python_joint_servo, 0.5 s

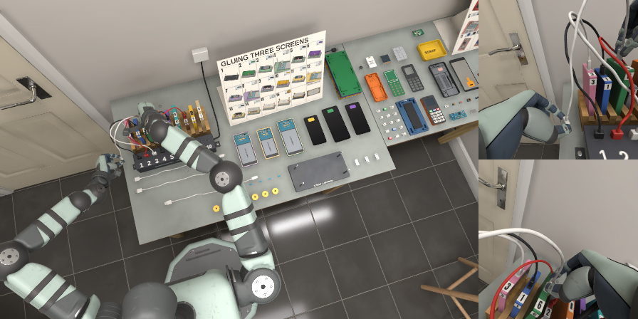R joints 107 3 72 51 49 -2 -23, 689 27 198, 5 37 -93, 100 -8 2, 2, tips 11 28 105, 13 48 106, 5 38 53, -8 36 47. L joints 120 36 38 108 20 28 12, 597 151 113, 28 -55 -79, -89 -46 0, 4, tips 11 -27 104, 13 -50 105, 5 -38 52, -8 -36 47. Torso joints 695. Base. Camera 182 -162 1253, 25 -9 -96, -28 -96 2
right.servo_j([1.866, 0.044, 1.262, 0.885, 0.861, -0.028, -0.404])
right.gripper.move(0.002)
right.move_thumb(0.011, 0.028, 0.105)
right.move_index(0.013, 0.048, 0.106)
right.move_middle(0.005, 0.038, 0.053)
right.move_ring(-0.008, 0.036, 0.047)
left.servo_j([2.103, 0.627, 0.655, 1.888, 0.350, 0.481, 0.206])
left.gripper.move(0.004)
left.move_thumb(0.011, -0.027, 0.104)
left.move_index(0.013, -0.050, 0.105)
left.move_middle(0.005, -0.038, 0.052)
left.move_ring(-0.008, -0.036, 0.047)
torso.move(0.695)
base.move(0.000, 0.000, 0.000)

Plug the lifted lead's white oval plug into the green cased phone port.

right.servo_j([1.866, 0.045, 1.262, 0.887, 0.862, -0.027, -0.403])
right.gripper.move(0.000)
right.move_thumb(0.013, 0.039, 0.101)
right.move_index(0.015, 0.036, 0.102)
right.move_ring(-0.008, 0.037, 0.047)
left.servo_j([2.022, 0.641, 0.612, 1.638, 0.115, 0.174, -0.080])
left.gripper.move(0.000)
left.move_thumb(0.014, -0.037, 0.101)
left.move_index(0.015, -0.040, 0.102)
